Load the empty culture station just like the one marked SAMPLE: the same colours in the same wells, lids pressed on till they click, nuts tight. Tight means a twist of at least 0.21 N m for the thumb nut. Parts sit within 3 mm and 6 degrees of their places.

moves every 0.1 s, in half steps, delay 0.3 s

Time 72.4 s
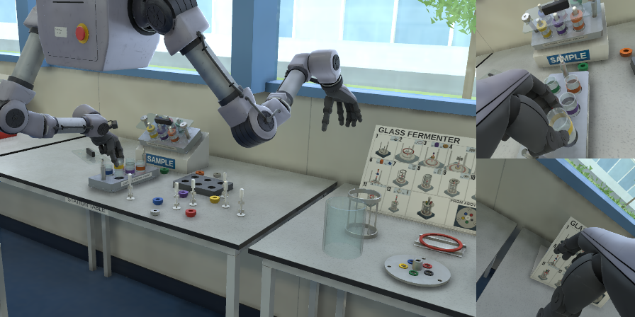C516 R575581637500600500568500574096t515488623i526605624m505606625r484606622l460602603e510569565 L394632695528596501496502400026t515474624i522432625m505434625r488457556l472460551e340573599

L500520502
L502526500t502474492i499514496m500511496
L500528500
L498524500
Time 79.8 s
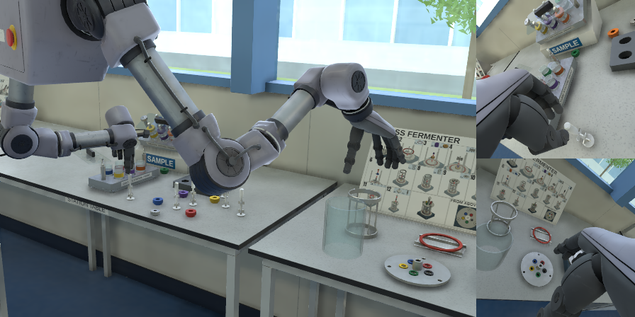C516 R573581527500600500584500554096t515488623i526605624m505606625r484606622l460602603e491569474 L409628665499600507514507401024t515473624i522434625m505434625r489460566l473462559e355583579

L500528500
L498522500
L498516500
hold
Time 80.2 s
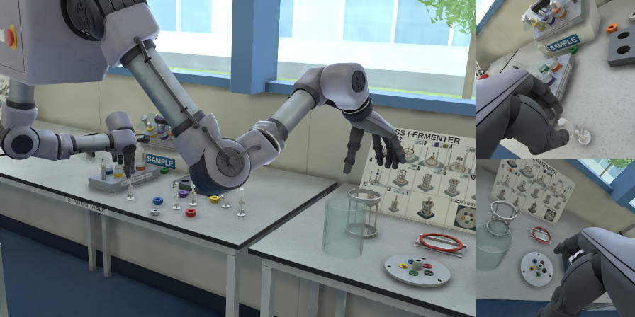C516 R573581527500600500584500554096t515488623i526605624m505606625r484606622l460602603e491569474 L409633665499600507513507401024t515473624i522434625m505434625r489460566l473462559e355584578

hold
hold
hold
Lt500498500i500502500m500501500
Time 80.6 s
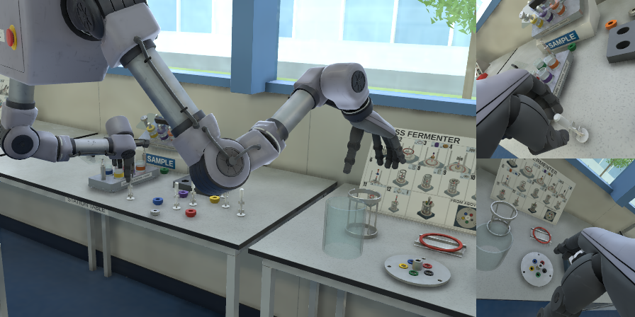C516 R573581527500600500584500554096t515488623i526605624m505606625r484606622l460602603e491569474 L409636665499600507513507401024t515473624i522434625m505434625r489460566l473462559e355584578

Lt500495500i500505500m500504500
Lt500495500
Lt500495500i500505500m500504500
Lt500496500i500505500m500504500
Lt500496500i500505500m500504500
Lt500496500i499506500m500504500
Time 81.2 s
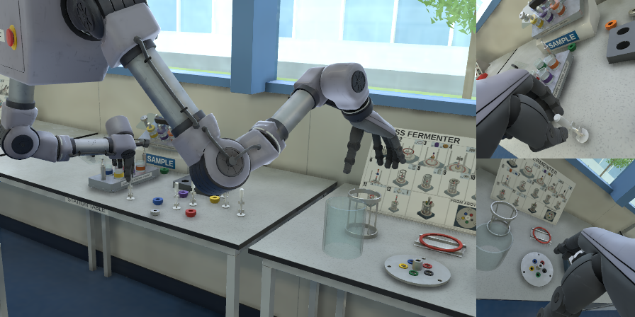C516 R573581527500600500584500554096t515488623i526605624m505606625r484606622l460602603e491569474 L409636665499600507513507401016t515468624i522438625m505437625r489460566l473462559e355584578

Lt500501500i500501500m500504500
Lm500504500
L500498500t500500499m500505500
L500494500m500505500
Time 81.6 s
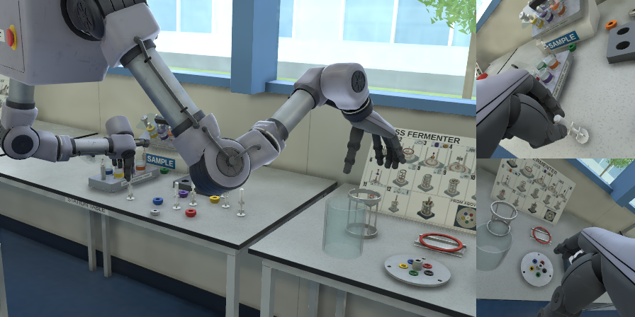C516 R573581527500600500584500554096t515488623i526605624m505606625r484606622l460602603e491569474 L409636665499600507513507401008t515465625i521442626m505442625r489460566l473462559e355584578

L500480500t500498500i500502500m500499500
L500470500t501493499i500505499m500500499r500500499
L500466500t501488497i499507498m500502498r500500497l500500497
L500470500t502487496i499508497m500505498
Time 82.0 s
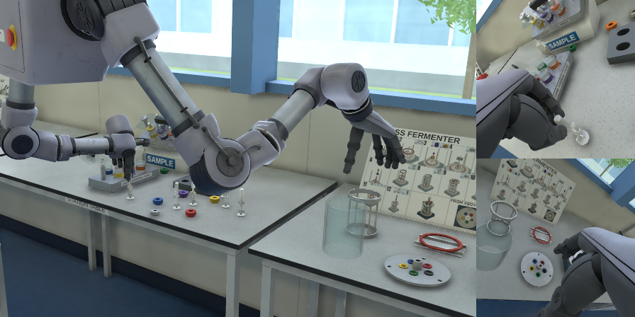C516 R573581527500600500584500554096t515488623i526605624m505606625r484606622l460602603e491569474 L409635665499600507514507401007t515466624i521442626m505448625r489460566l473462559e355584578

L500480500r500500497
Li499510496m500503499r500500497l500500498
Li499511496r500500497l500500498
Lr500500497l500500498
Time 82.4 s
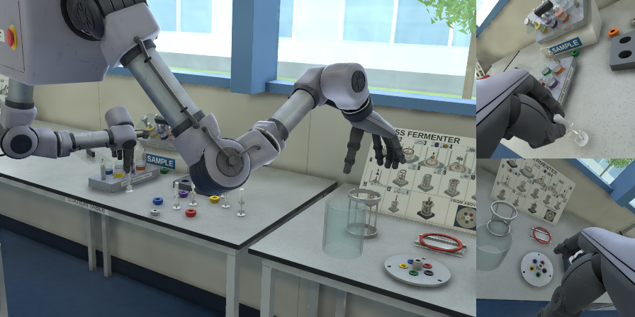C516 R573581527500600500584500554096t515488623i526605624m505606625r484606622l460602603e491569474 L409628665499600508514508401002t514463624i521442626m505450623r489460564l473462556e354583579

hold
Lt503489497r500499497l500499498
L502500500
hold
Lr500499498l500499498
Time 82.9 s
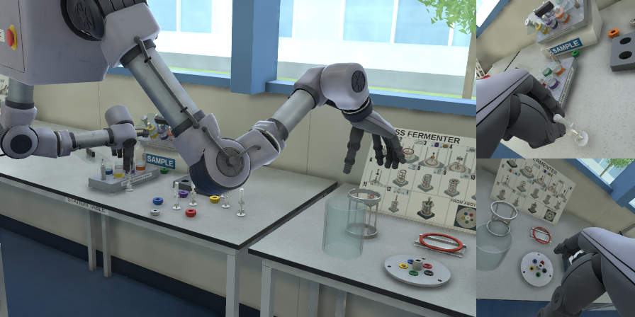C516 R573581527500600500584500554096t515488623i526605624m505606625r484606622l460602603e491569474 L409628665499600507513507401001t514463624i521442626m505452623r489460559l473462554e354583579

hold
hold
L495480508
L487460519502500500500
L469448542
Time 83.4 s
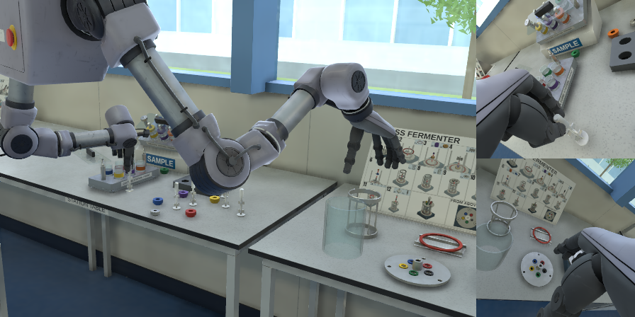C516 R573581527500600500584500554096t515488623i526605624m505606625r484606622l460602603e491569474 L409628665499600507513507401001t514463624i521442626m505452623r488458556l472460551e355583579

L454450559502500500500
L443458576502500498500
L440470580502500498500
L436476586
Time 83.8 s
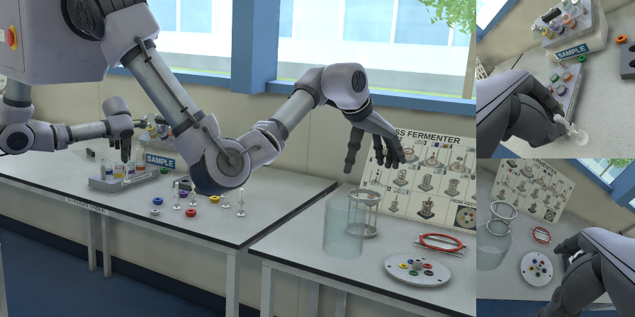C516 R573581527500600500584500554096t515488623i526605624m505606625r484606622l460602603e491569474 L405620670499600508514508401001t514463624i521442626m505452623r488458556l472460551e350582585

L438482586502500500500
L442488580504500498500
L447494573
L460506551
